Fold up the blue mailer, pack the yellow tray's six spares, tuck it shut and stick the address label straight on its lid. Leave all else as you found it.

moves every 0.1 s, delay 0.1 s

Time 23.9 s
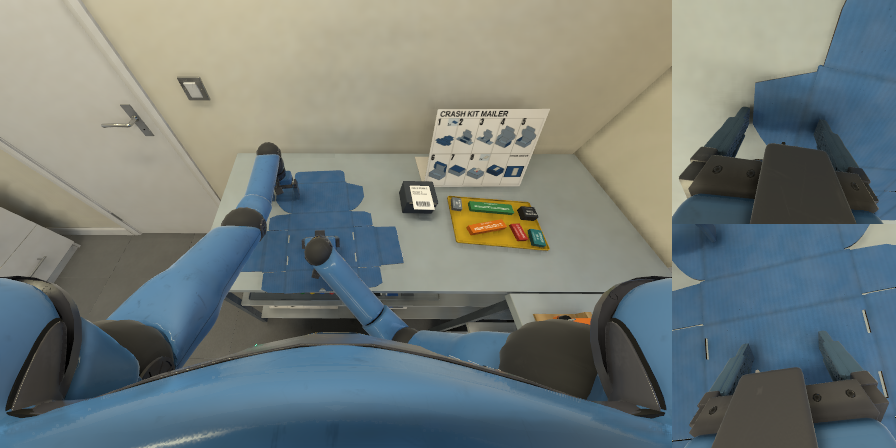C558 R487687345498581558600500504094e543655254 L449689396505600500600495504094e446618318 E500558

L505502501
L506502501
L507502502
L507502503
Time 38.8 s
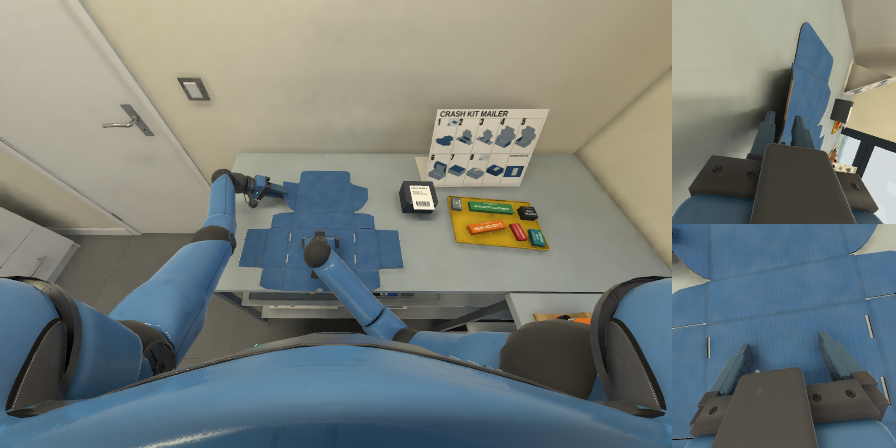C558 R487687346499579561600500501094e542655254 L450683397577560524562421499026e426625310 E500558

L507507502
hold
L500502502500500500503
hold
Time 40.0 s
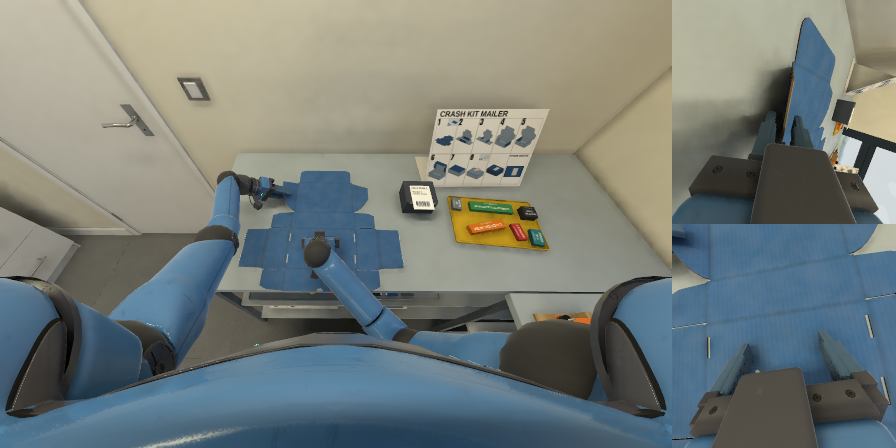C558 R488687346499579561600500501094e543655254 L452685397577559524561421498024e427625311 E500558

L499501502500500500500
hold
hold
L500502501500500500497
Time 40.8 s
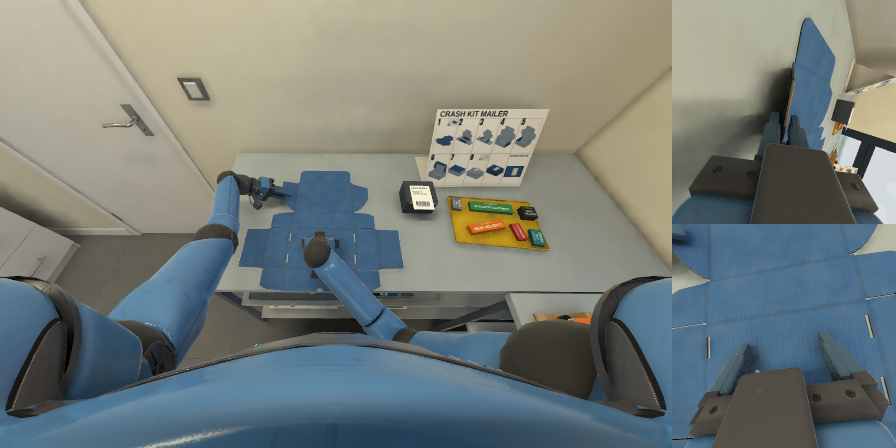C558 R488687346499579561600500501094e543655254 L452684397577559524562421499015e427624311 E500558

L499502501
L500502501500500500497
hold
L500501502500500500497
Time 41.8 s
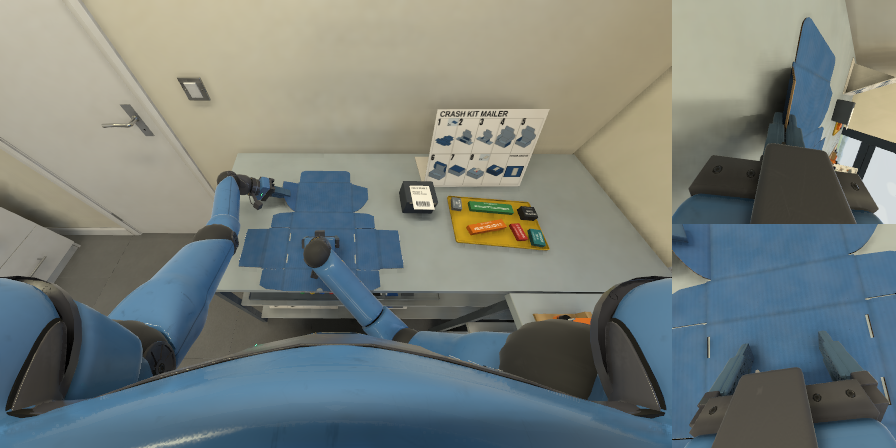C558 R488687346499579561600500501094e543655254 L452684397577559524562421498007e428626310 E500558

L499492501504500502500
L500487500506500502500
L500485498507501502500
L499485498507501502500
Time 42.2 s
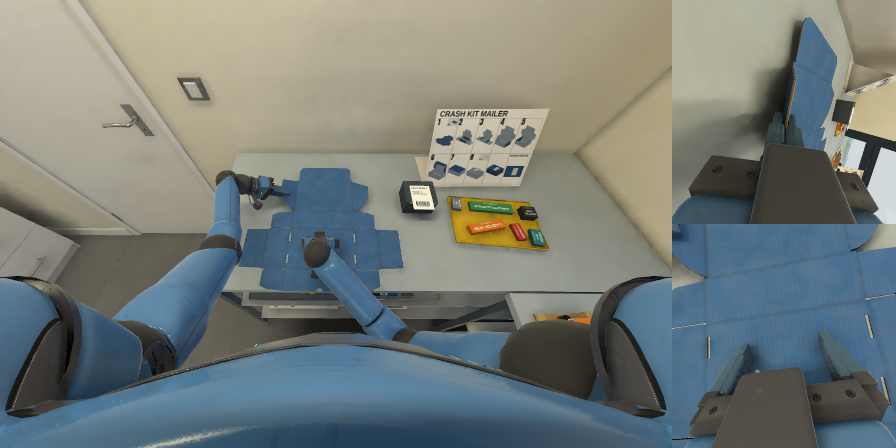C558 R487687346499579561600500501094e543655254 L453680396575560529564423493007e430633303 E500558

L499485497506501501500
L499485496506501501500
L498485495506501501500
L498484494505501501500
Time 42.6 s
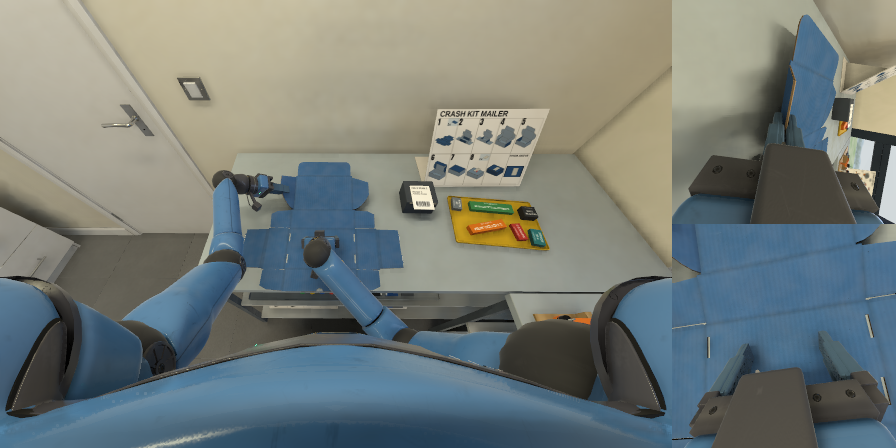C558 R487687346499580561600500502094e543655254 L453674394573558535566427483007e431638296 E500558

L498484494504502501500
L498485494504502501500
L497483494504502501500
L497483493504503501500
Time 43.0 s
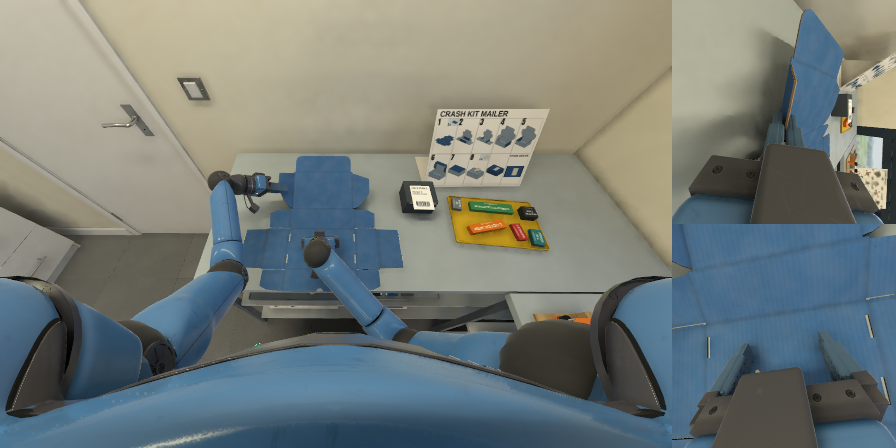C558 R487687346499580561600500502094e543655254 L453668391573557539568431475007e432642291 E500558

L498484493504502501500
L498485494503501501500
L499488496502501501500
L499491498502501500500
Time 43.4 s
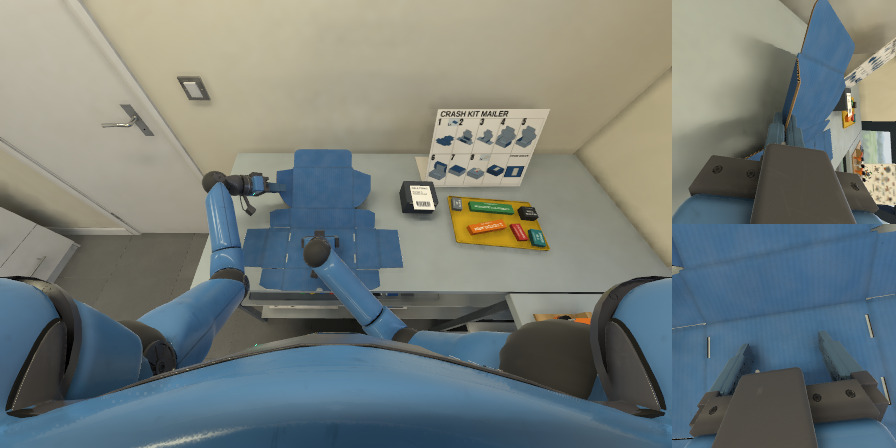C558 R487687346499579561600500501094e543655254 L453663386572557540569434469006e433644287 E500558

hold
hold
hold
L498496502501502499500
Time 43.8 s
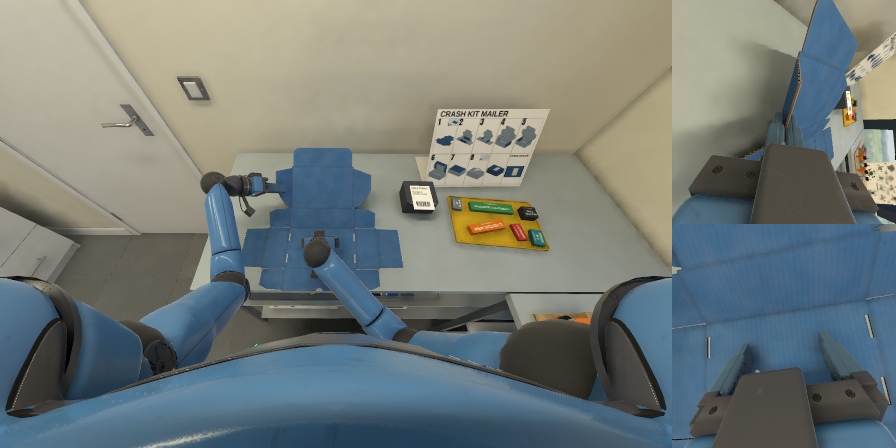C558 R487687346499579561600500501094e543655254 L453663385572557541569435468006e433644287 E500558

L498496501503503499500
R502512497497499500500 L498496498506505499500
R502511497 L497495495509506499500
L497492491511506499500
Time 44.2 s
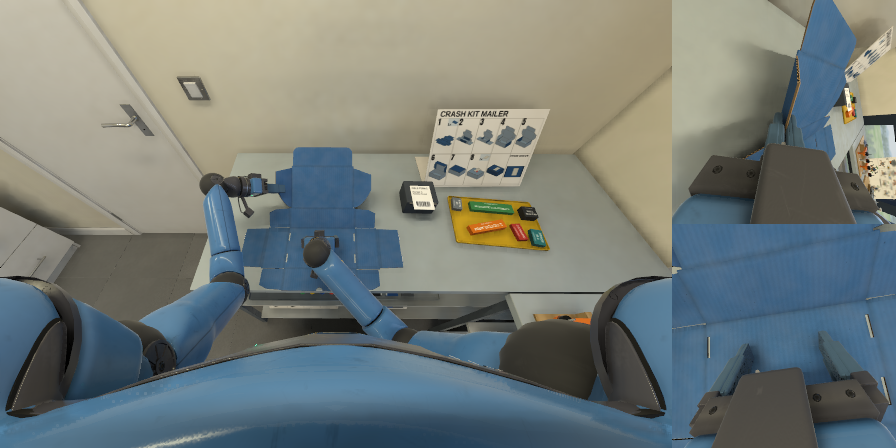C558 R487687346499579561600500501094e543655254 L452662384574553540567437460006e432645285 E500558

R502511497496500500500 L497488488512505499500
R502510497 L498487486512505499500
R502510497497501500500 L498488485513505499500
L498488484513505499500
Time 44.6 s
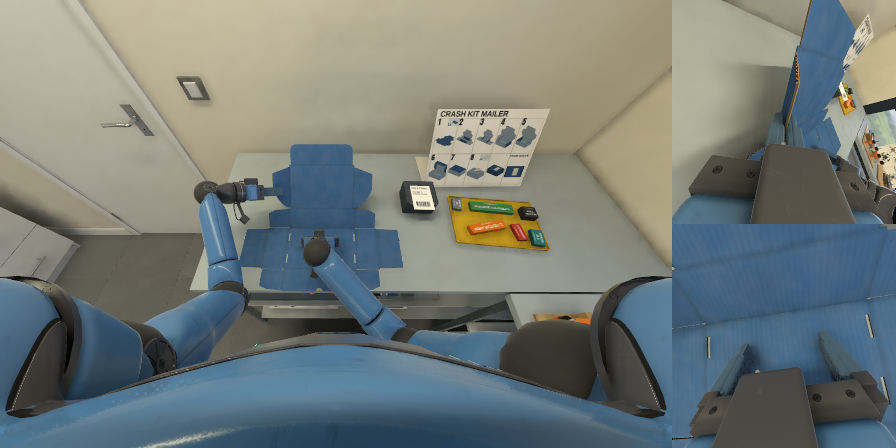C558 R487687346499580560600500502094e542655254 L452659378578545544563445444006e433649278 E500558

R502509497 L498489484513505499500
R502509497497502500500 L498491483512506501500
L499491481512506502500
R503509497497503500500 L499492480512507503500
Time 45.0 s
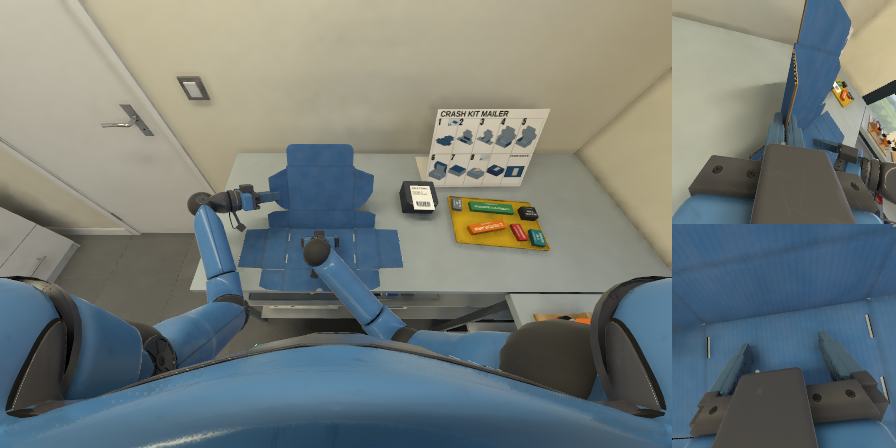C558 R487687345499581559600500502094e542655254 L451655371581537546559458431006e434651271 E500558

L499494480511507504500
R503509497 L498496482510506504500
R503509497497503499500 L498498483510505504500
L499499487508504503500
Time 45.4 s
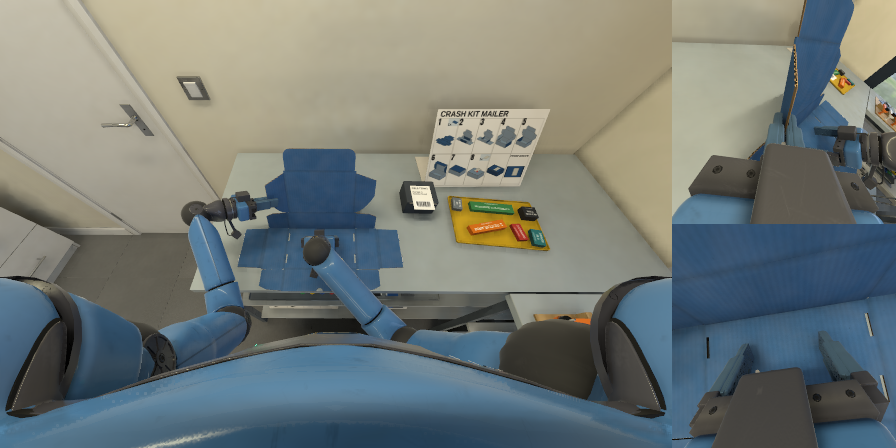C558 R487687345499581559600501501094e542655254 L451654362582534546555475420006e436653265 E500558

L500499491504503502500
R503508496 L500499495
R503508493499502499500 L500499497500502501500
R503508489500502499500 L500499497
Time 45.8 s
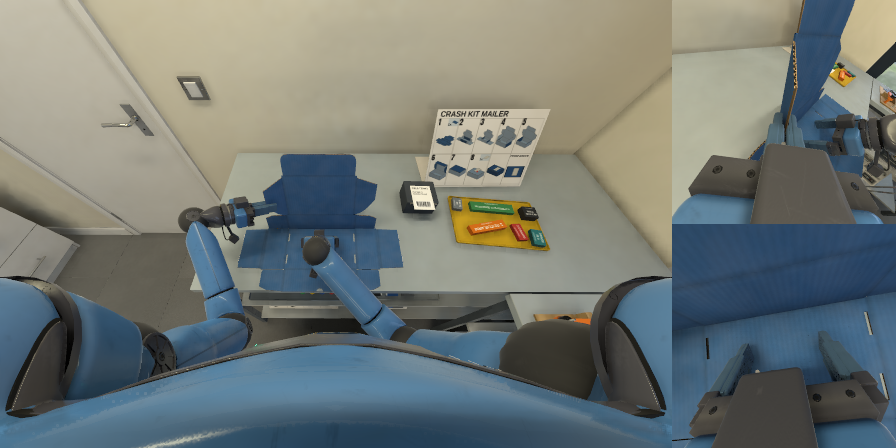C558 R487687344500581558600500500094e543655254 L451654359583533545553481417006e436654263 E500558

R503507485500502500500 L501498495500501500500
R502507482500502499500 L501498494
R502508481500502499500 L501498495
R502508481500501499500 L501498495
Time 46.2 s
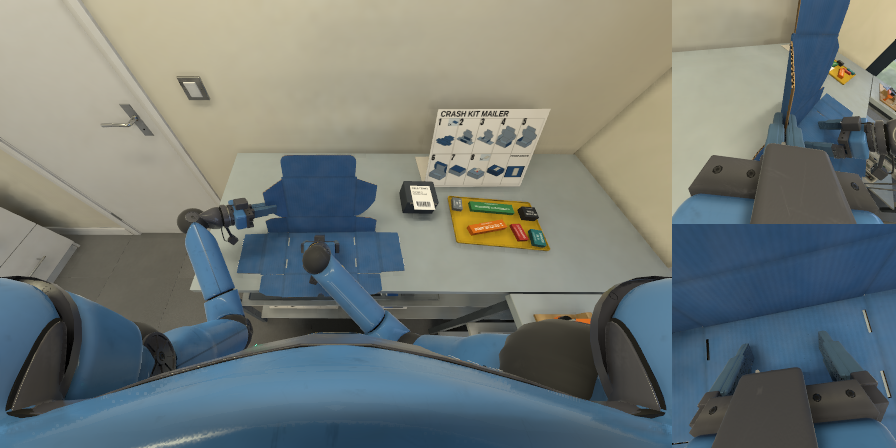C558 R487687339500579561600501499094e546656249 L450654357583534545553481417006e437654261 E500558

R502509481500500499500 L501498495
R501509480 L500497496
R501510479499500498500 L501497496
R501510479499500498500 L501497496
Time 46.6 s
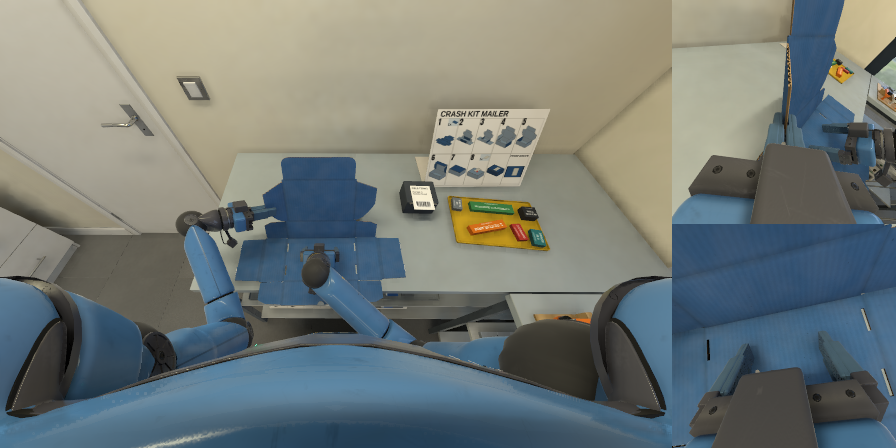C558 R487686332500577564600502498094e550656245 L451654355583535544552480417007e437654260 E500558

R502510479 L500497497
R502510484498499498500
R503510488
R503512492
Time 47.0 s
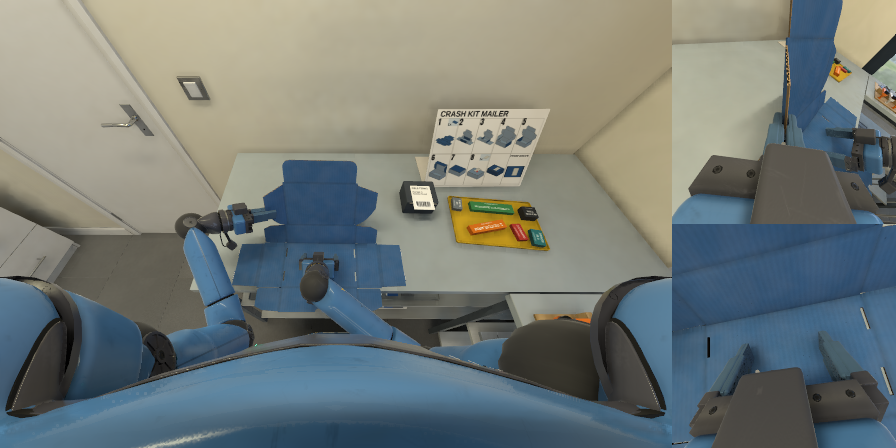C558 R487686326500575566600503497094e552656243 L451655353583535543552479417007e438655259 E500558

R503513494 L499496503
R503514495
hold
R502514495
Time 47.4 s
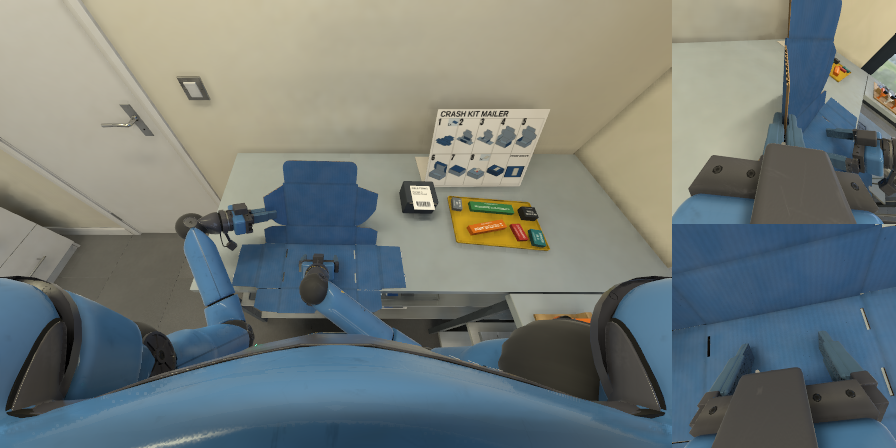C558 R487686326500575566600502497094e552656243 L451655353583535543552479417007e438655259 E500558

hold
hold
R502514495497499498500 L498496503502499499500
R502514495498499498500 L498496503500498499500
R502513495499499498500 L498496502498497498500
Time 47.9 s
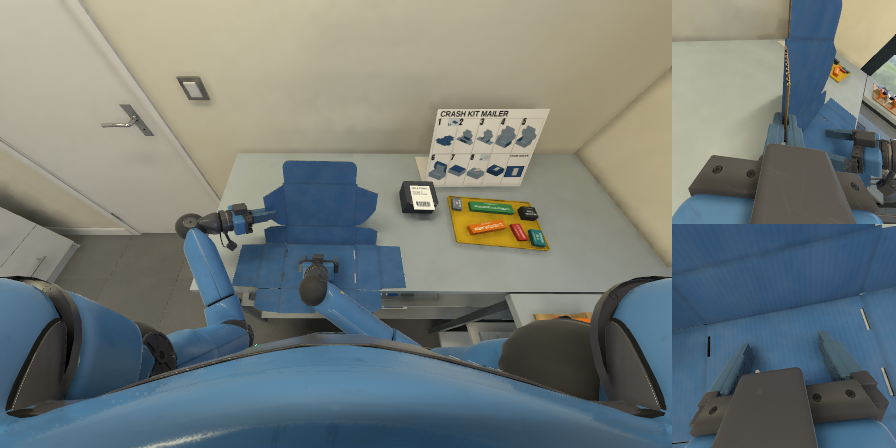C558 R487686326501574568600502497094e552656243 L451655353583535543552476418007e438655259 E500558

R502512496501499498500 L498497501496496497500
R501511496502499498500 L498497501494495496500
R501510496503499499500 L498497500493495496500
R501510497502499499500 L498497497496497497500
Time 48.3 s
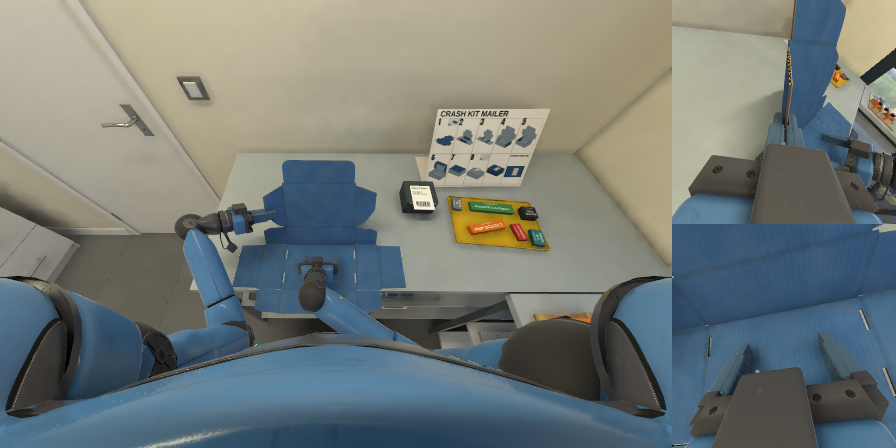C558 R487686325501568573600501498094e554656242 L450655353582536544556465425006e438655258 E500558

L498497493
R502510499498500500500 L497496489504502501500
R502510499498500500500 L498496487507504502500
L499497489506503502500
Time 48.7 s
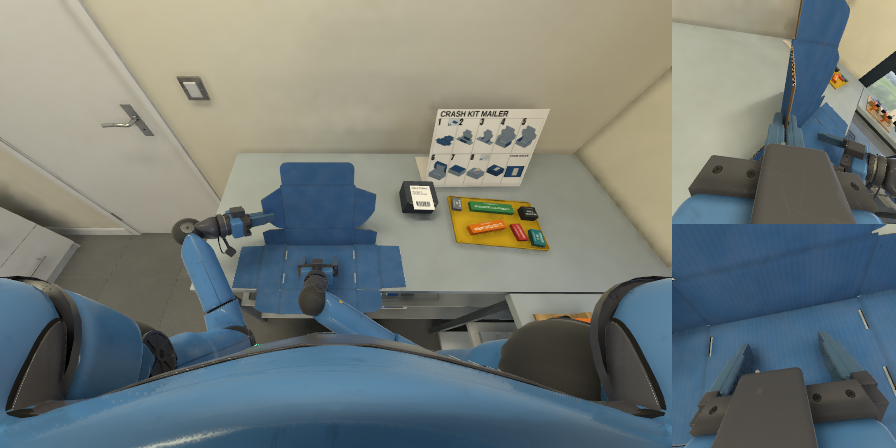C558 R486686325501567575600501498094e555656242 L450654348582534545555469423006e439655255 E500558

R502510500 L499498493504503502500
L500498497
hold
hold
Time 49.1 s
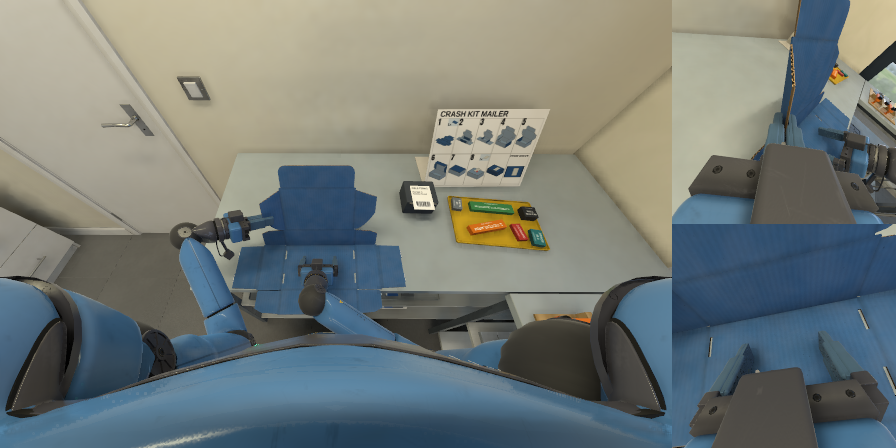C558 R486686325501567575600501498094e555656242 L450654346583534545554473420006e440656254 E500558

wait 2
L501497499
hold
L501498499
hold
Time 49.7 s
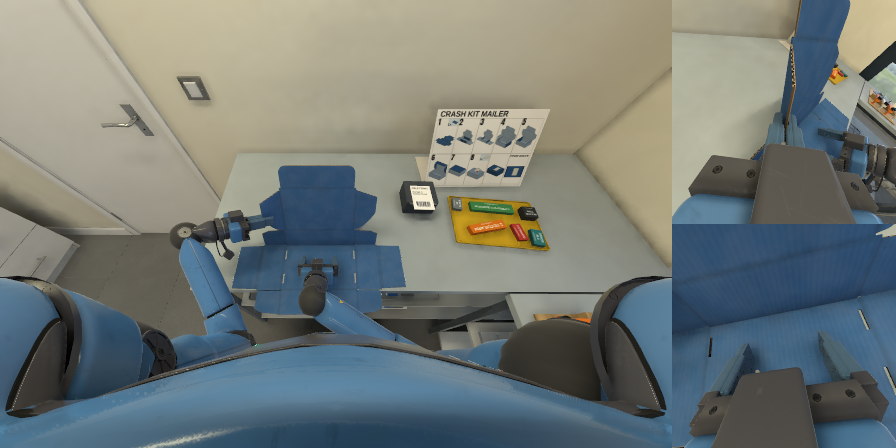C558 R486686325501567575600501498094e555656242 L450654346583534545554473421006e440656253 E500558

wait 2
R503510500 L502498501 B499501500
R505510502 L503498503 B498502500
R506510504 L504498504 B496503500
R507510505 L504498505 B494504500
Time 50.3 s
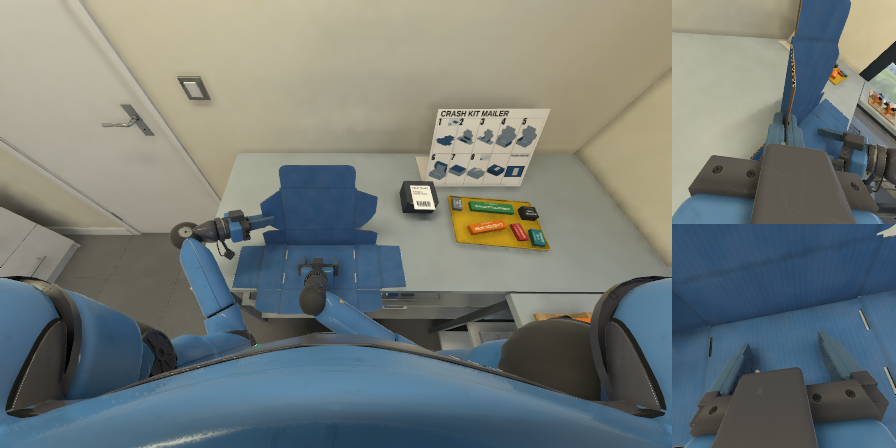C558 R487686326501567575600501498094e555656241 L451654347583534545554473421006e440656253 E500558

R508510506 L506498507 B492506500
R510510507 L507498508 B491507500
R510510509 L508498509 B490508500
R511510510 L508499510 B489509500
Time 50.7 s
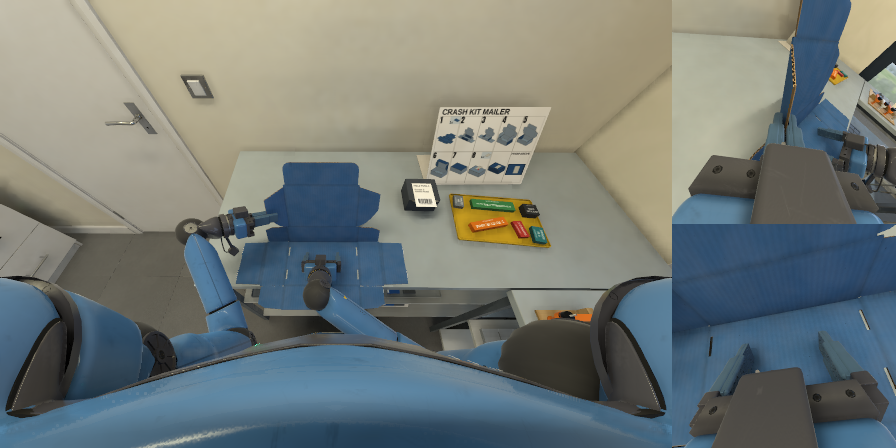C558 R490686330501567575600501499094e555656241 L453654350583534545554473421006e439655255 E500558

R512510510 L509499511 B489509500
R512510511 L509498512 B488509500
R512510511 L510498512 B488509500
R512510511 L510498512500501500500 B488509500
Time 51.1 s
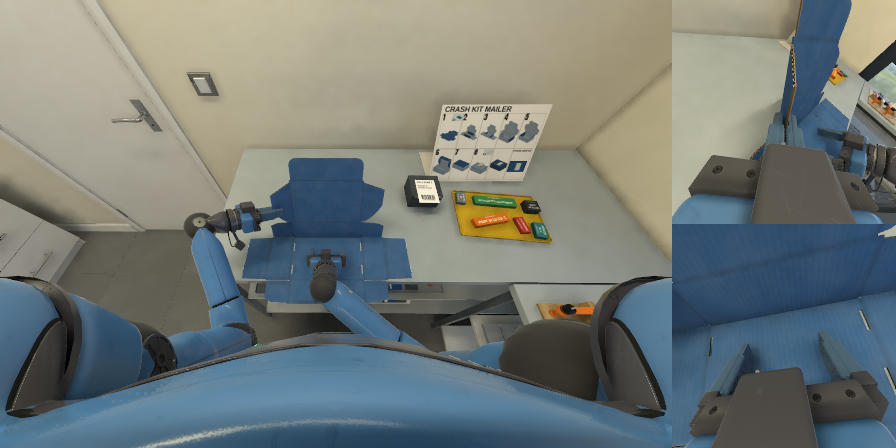C558 R494686335501567575600501499094e555656240 L458654355583534545554473420006e439655258 E500558

R512510510 L509498511 B489509500
R511510510 L508498511 B489509500
R510510509 L508498510 B490508500
R509510507 L506498508 B491507500
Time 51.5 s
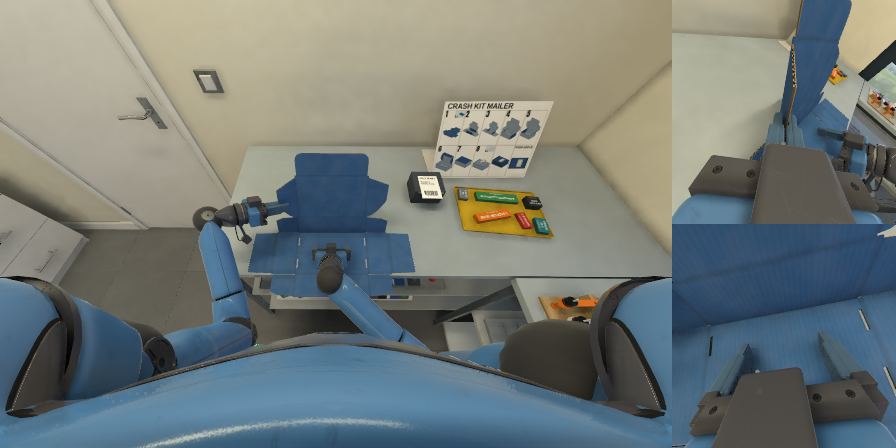C558 R498686340501567575600501499094e555656241 L461654360583534545554473420006e439654261 E500558

R508510506 L505498507 B493506500
R507510505 L505498506 B495504500
R506511503 L503499504 B496503500
L502499503
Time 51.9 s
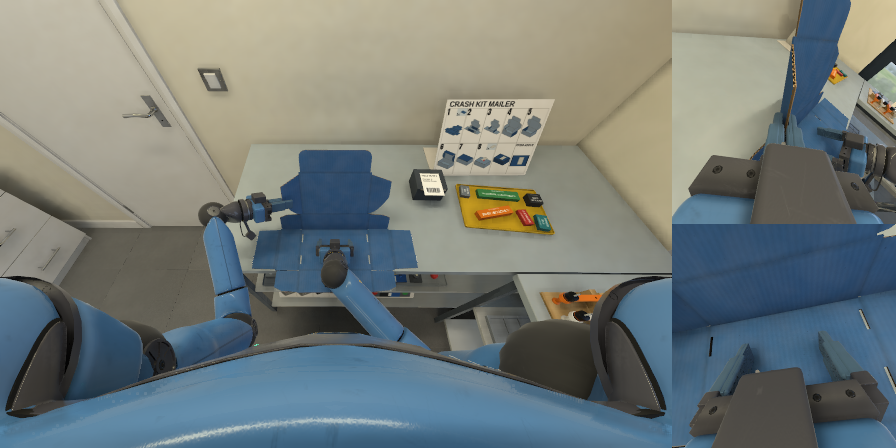C558 R500686343500567575600501499094e555656241 L464654363583534545554473420006e439654264 E500558

hold
hold
R503510500
hold
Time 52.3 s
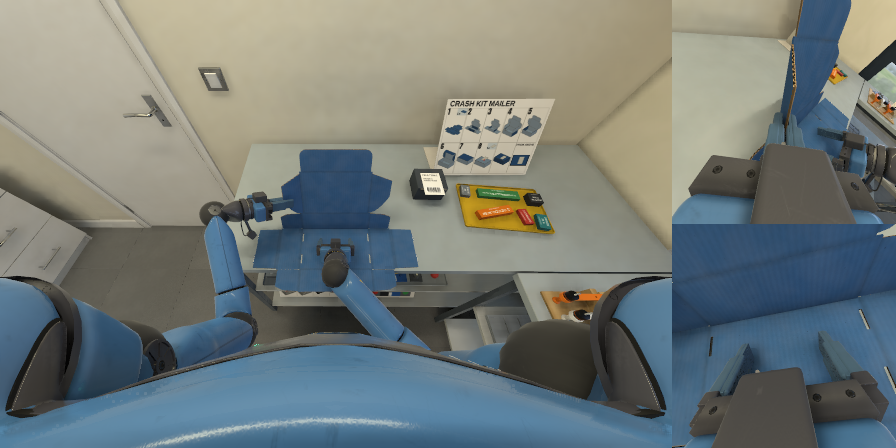C558 R500686343501566575600501499094e555656241 L464654363583534545554473420006e439654264 E500558

hold
hold
R500500500500500500500
L500499500
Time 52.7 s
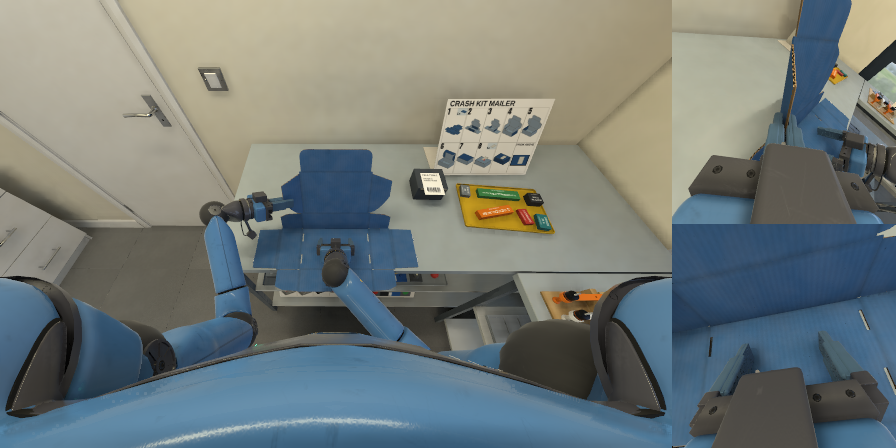C558 R500686343500566575600501499094e555656241 L464653363583534545554473420006e439654264 E500558

R501502501e500495500 Le500495499
Re500491500 Le501492498
R501503499e500489500 Le501490497
Re500488500 L500501499e501489497
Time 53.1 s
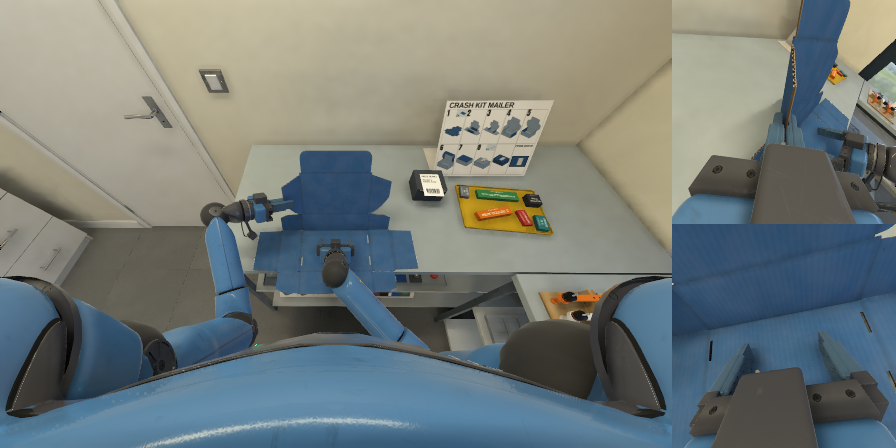C558 R500689343500566575600501499094e555656241 L464656363583534545554473420006e439654263 E500558

Re500486500 Le501486497
Re500484500 Le501484497
Re500482500 Le501483497
R501503499e500481500 Le501482497
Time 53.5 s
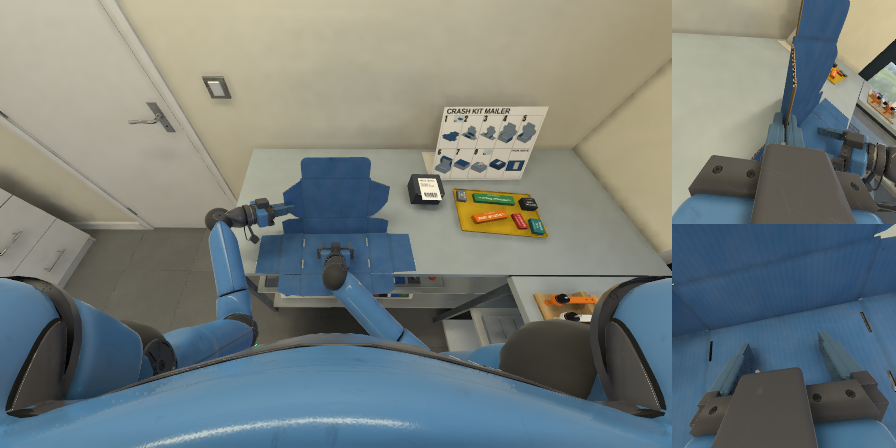C558 R500696343500566575600501499094e555656240 L464664363583534544554473420006e440654262 E500558

Re499480501 Le501481498
Re498480502 Le501480498
Re498480502 Le501480499
Re498480502 Le500480499
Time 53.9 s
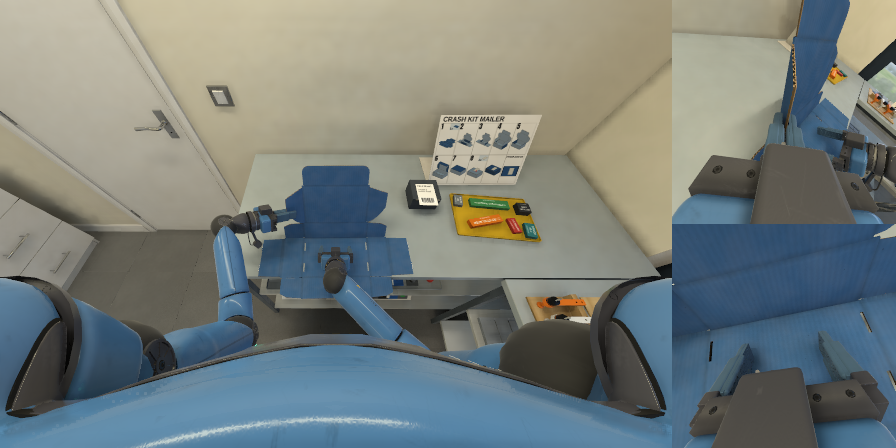C558 R500705343500566575600501499094e555656241 L464673363583534544554473420006e440654261 E500558

Re497480503 Le500480500
Re497480503 Le500480500
Re496480504 Le500480501
Re496480504 Le499479501
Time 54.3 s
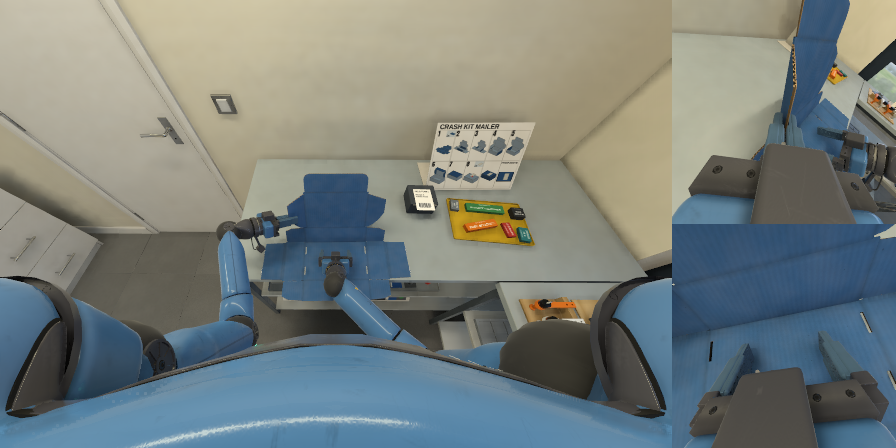C558 R500714343500566575600502499094e554656242 L464681363583534544554473420006e440654261 E500558

Re495480505 Le499479502
Re495480505 Le500479503
Re496483505 Le499483502
R501502499e496487504 Le500487502
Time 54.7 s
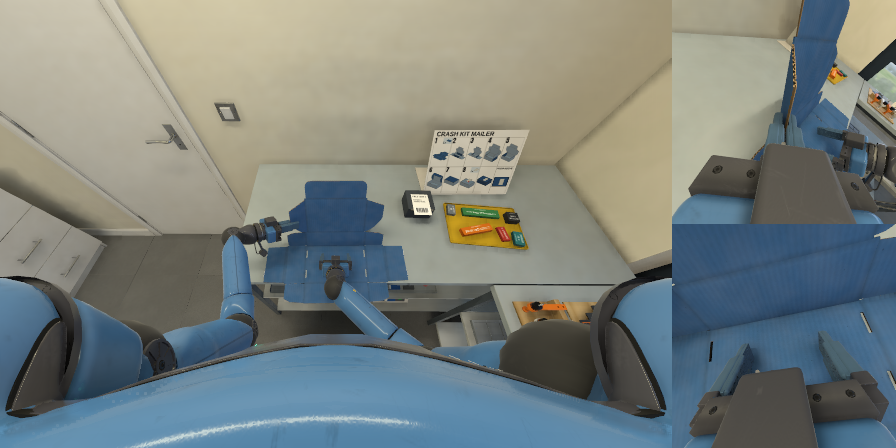C558 R500722343500566575600502499094e552656244 L464690363583534544554473420006e440654263 E500558

Re497490503 L500498500e500490501
Re497492503 Le500491501
hold
hold
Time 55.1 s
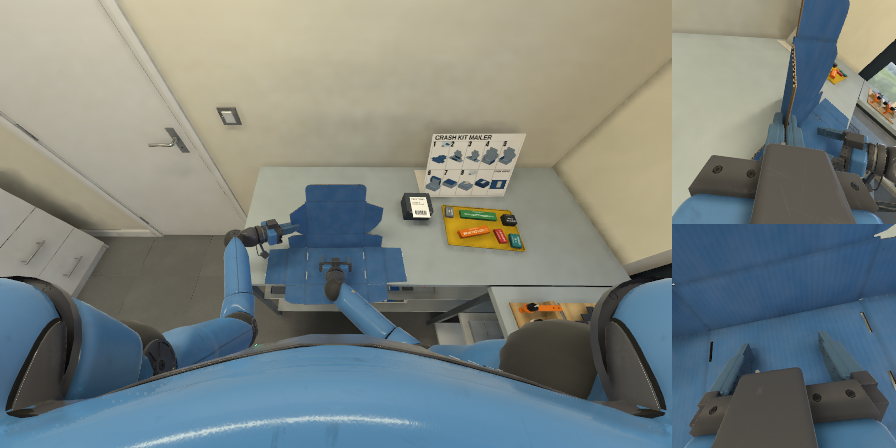C558 R500725343500566575600502499094e551656245 L464693363583534544554473420006e439654263 E500558

hold
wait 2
R501504500
R501505500
R502506499 L500498499500500500500
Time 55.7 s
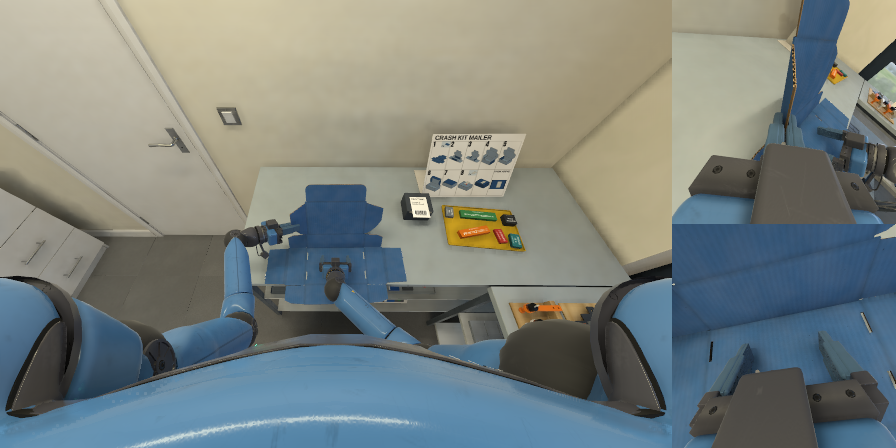C558 R500725343500566575600502499094e551656245 L464693363583534544554473420006e439654263 E500558

R502507498 L500498498499499500500
R503508498 L499498495499498499500
L499498490502499500500
L499498486505501502500
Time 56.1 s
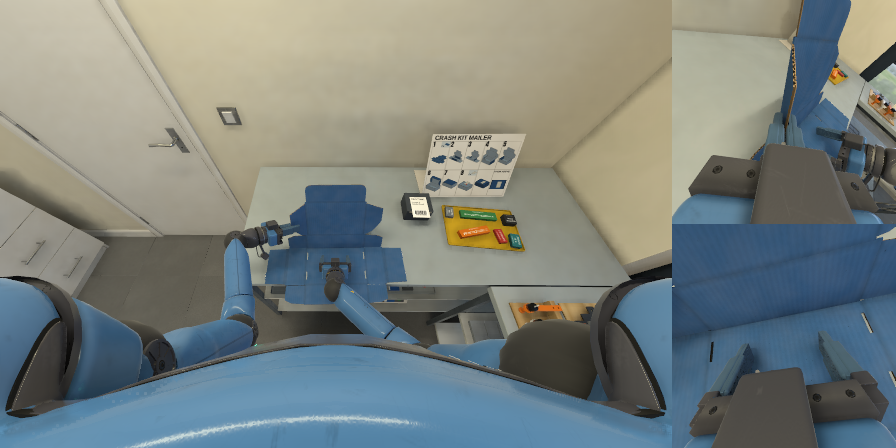C558 R500726343500565576600501499094e551656245 L464693362582534546556472422006e440655260 E500558

L499499483508503504500
L499500482510505505500
L501501482510505506500
L502502482510504507500
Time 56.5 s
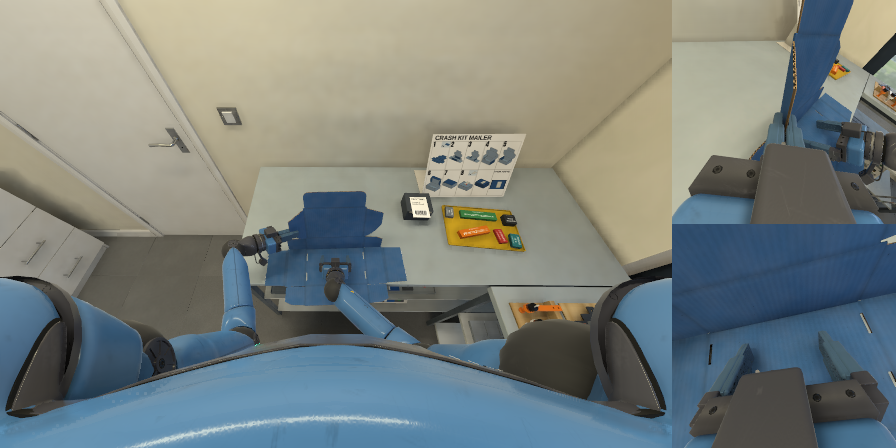C558 R500726343500566576600501499094e551656245 L463693355581533548554487417006e443656253 E500558

L502504482509504507500
L503505482509503508500
L503506482509503508500
L503507482509503508500
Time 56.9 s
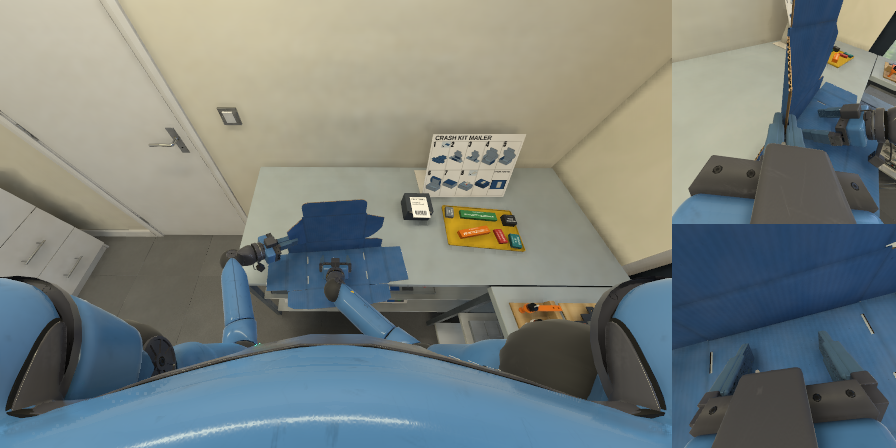C558 R500726343501566575600500499094e551656246 L463695347579533551553505415007e446656244 E500558

L502509483509502509500
L502511484509502509500
L502512485509501509500
L502513485509500508500
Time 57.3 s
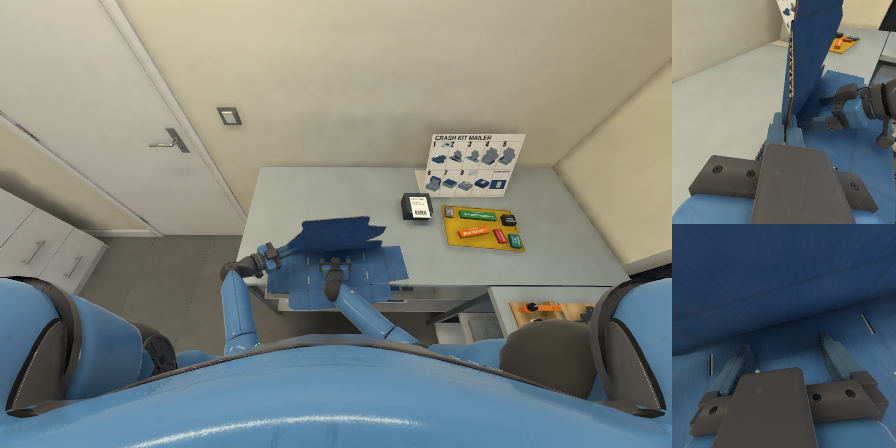C558 R500726343501566575600500499094e551656246 L462697341576533556550524417006e449656237 E500558

L502514486509500507500
L502516488508499507500
L502516489508499507500
L502516490507498507500
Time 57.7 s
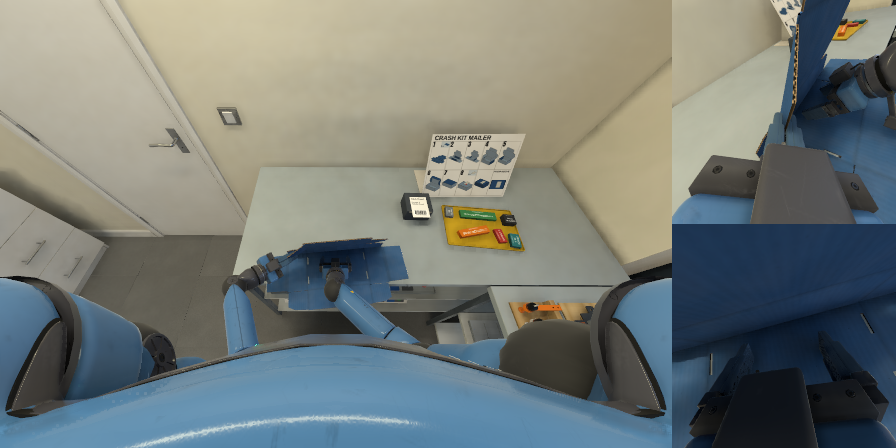C558 R500726343501566576600500499094e551656246 L462701335572530563549542423006e453655230 E500558

L502514493505498506500
L502512496502499504500
L502509500
hold
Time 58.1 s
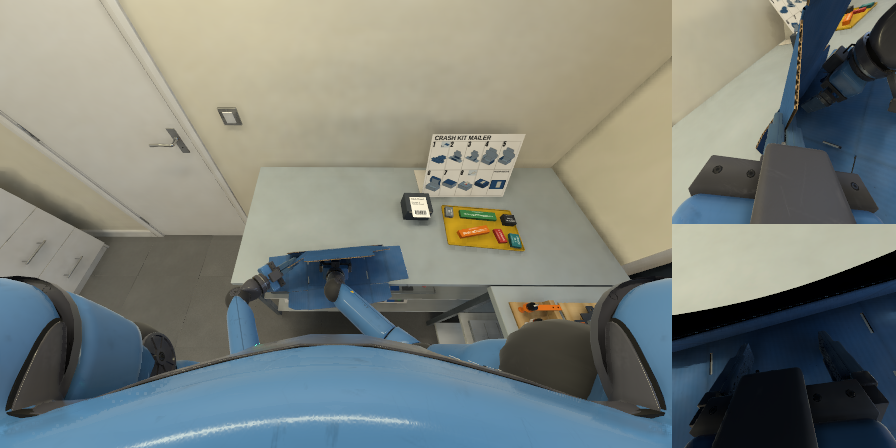C558 R500726344501566576600500499094e551656247 L462704332569528567548551429006e454655227 E500558

L502507502
hold
L502508503498500501505
L502505503499499500500
L503502504499498499512
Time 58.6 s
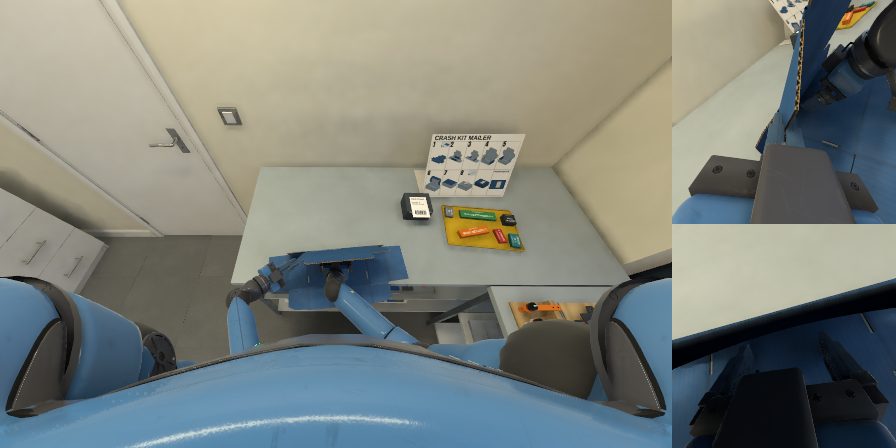C558 R500726344501566575600500499094e551656247 L462704331568528567549551429006e454655227 E500558

L503497506498497496500
L501492506496496494500
L500490508492497495500
L499490511489498495500
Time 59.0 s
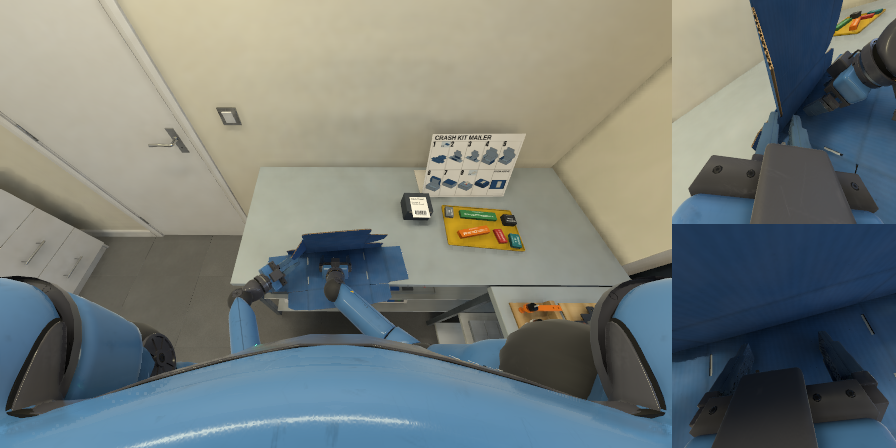C558 R500726343501566575600500499094e551656245 L463702333567527570556545430019e454654225 E500558

L498492513487499495500
L499494513486500496500
L499494515486499496500
L499495515486499496500
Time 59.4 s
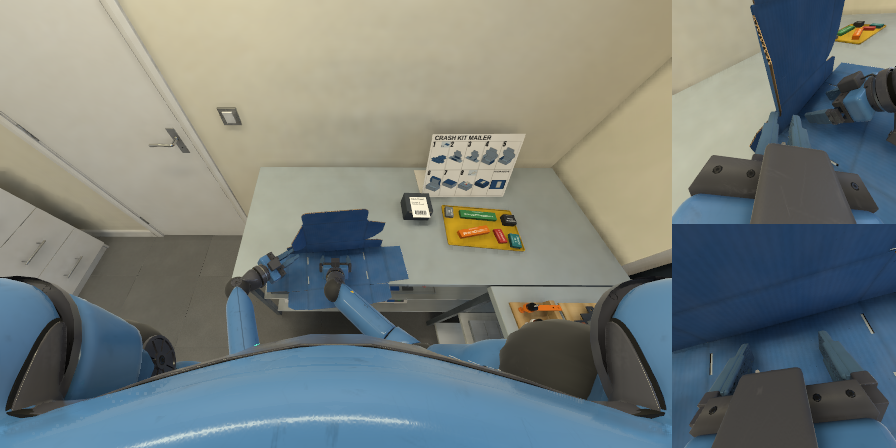C558 R500726343501566575600500499094e551656246 L462698339568536565559526424019e451655230 E500558

L499495515486499496500
L499496515486499496500
L499497515486499496500
L500498514486499497500
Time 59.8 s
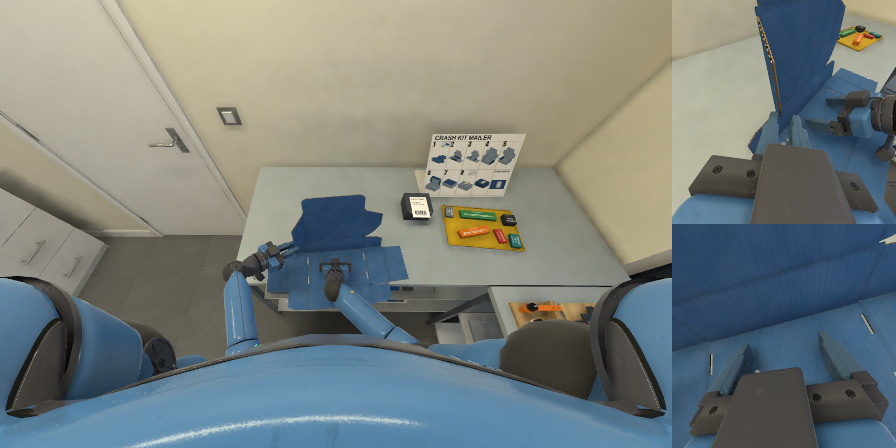C558 R500726343501566575600500499094e551656246 L462696345569545557562506421019e448656239 E500558

L500498514486498497500
L499499515486498497500
L499499515486499497500
L500499514487499497500
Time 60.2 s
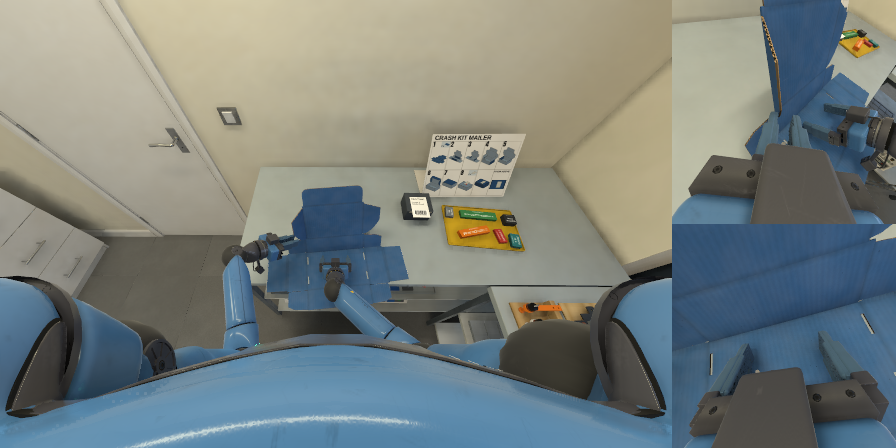C558 R500726343501566575600500499094e551656246 L462696351570553549564486424019e444656248 E500558

L500499511491499498500
L499500507494499499504
L498499503
L496497499500500500505
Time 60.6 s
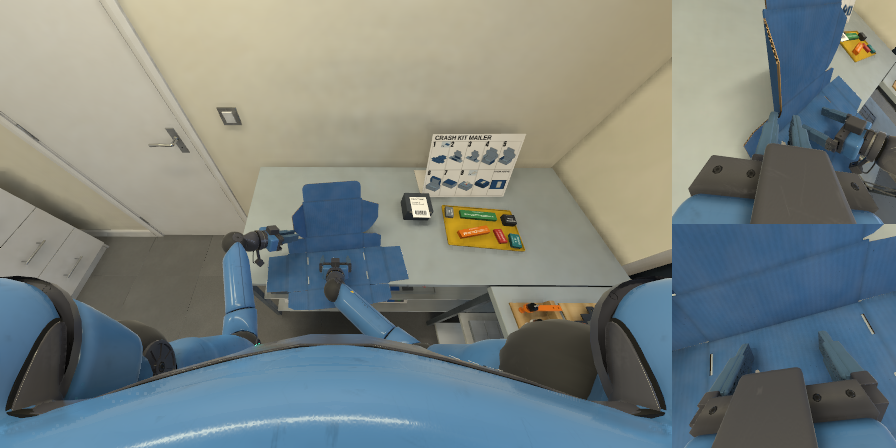C558 R500726343501566575600500499094e551656246 L461695355570557543564475428019e443656253 E500558

L492493495
L488491493500500500510
L487491493
L487491494
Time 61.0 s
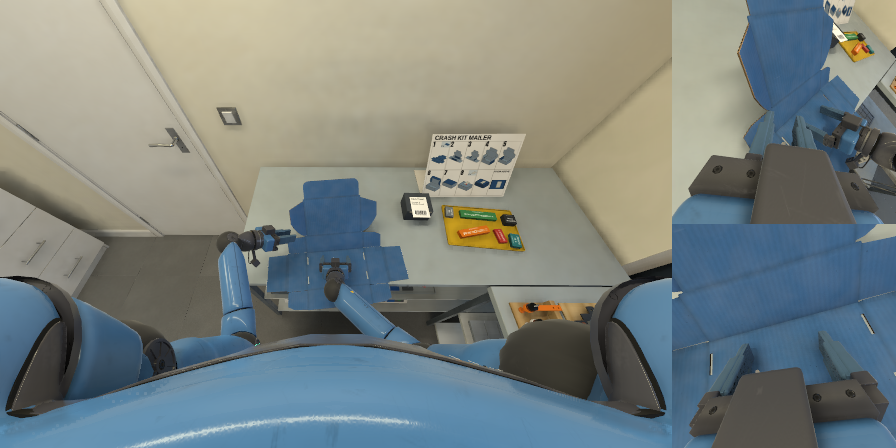C558 R500726343501566575600500499094e551656246 L458692353570557543564475428029e443656252 E500558

L491493496
L494496498
hold
L500500501500500500504
